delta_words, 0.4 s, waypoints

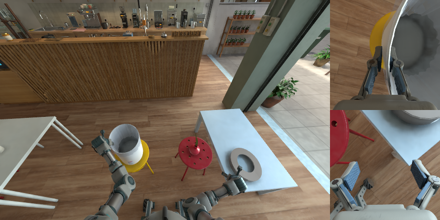R 500 991 229, 26 90 35, 82 -1 -57, 96. L -447 879 446, -7 92 39, 94 -7 34, 11. Base. Head 0 46. Camera 1598, 0 72 69, 100 0 0

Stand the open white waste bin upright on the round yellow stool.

R right 0 tipaway 0 L left 1 down 27 away 1 tipaway 1 tipright 1 close 11 B500500500
